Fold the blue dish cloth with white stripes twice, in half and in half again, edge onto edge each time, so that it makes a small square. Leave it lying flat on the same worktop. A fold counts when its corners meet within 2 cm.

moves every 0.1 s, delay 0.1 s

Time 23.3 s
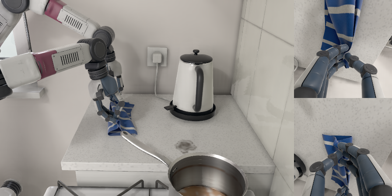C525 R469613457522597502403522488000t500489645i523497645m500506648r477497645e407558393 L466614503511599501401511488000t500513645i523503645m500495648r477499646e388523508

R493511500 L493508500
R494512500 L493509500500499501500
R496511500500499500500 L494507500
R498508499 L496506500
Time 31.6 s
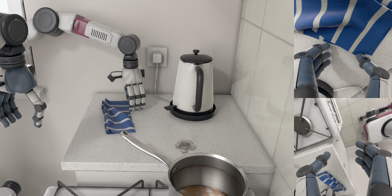C525 R418590410500600500405500530060t500460645i523538647m500538647r477538647e379545342 L485622502503600492462509592062t500542645i523462647m500462646r477462646e407547523

Lt500498500
L502502500
hold
R500500500 L500500500
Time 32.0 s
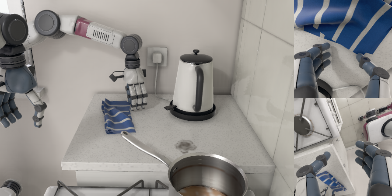C525 R418590410500600500405500530060t500460645i523538647m500538647r477538647e379545342 L486622503502600492459508591061t500541645i523462647m500462646r477462646e408549522

hold
hold
L500501501
L500501501
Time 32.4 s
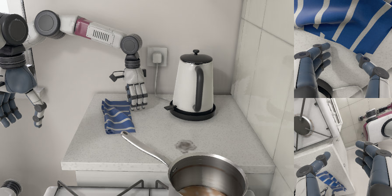C525 R418590410500600500405500530060t500460645i523538647m500538647r477538647e379545342 L486622503503600492459508591060t500540645i523462647m500462646r477462646e408549522

hold
hold
R500500500
hold
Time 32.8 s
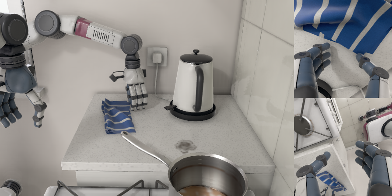C525 R418590410500600500405500530060t500460645i523538647m500538647r477538647e379545342 L486622503503600492459508591060t500540645i523462647m500462646r477462646e408549522

hold
Le499497491
Le499496486
hold
Le500499493
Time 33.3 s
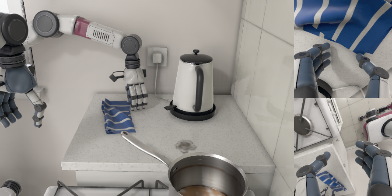C525 R418590410500600500405500530060t500460645i523538647m500538647r477538647e379545342 L486622503503600492459508591060t500540645i523462647m500462646r477462646e407548519

hold
L500500500501500500500
hold
hold
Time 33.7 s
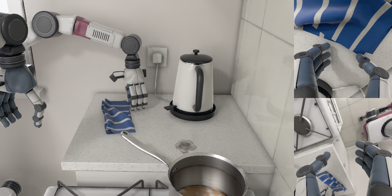C525 R418590410500600500405500530060t500460645i523538647m500538647r477538647e379545342 L486622503503600493459508591060t500540645i523462647m500462646r477462646e407548517

hold
L499502499
L497503499
hold
L499502500
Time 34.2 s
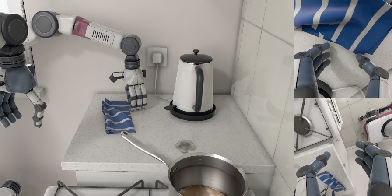C525 R418590410500600500405500530060t500460645i523538647m500538647r477538647e379545342 L486622503503600493459507591060t500540645i523462647m500462646r477462646e407547517

hold
L500503500t500499499
L500502501
L500502503
L500501505
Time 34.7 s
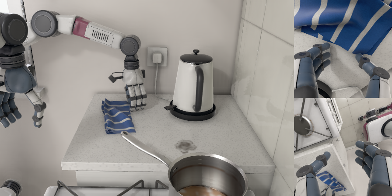C525 R418590410500600500405500530060t500460645i523538647m500538647r477538647e379545342 L485623503503600494459507591059t500539645i523462647m500462646r477462646e407547517

L499501506t500501501
L499501507
L499502507t500502501
L500502506t500503501
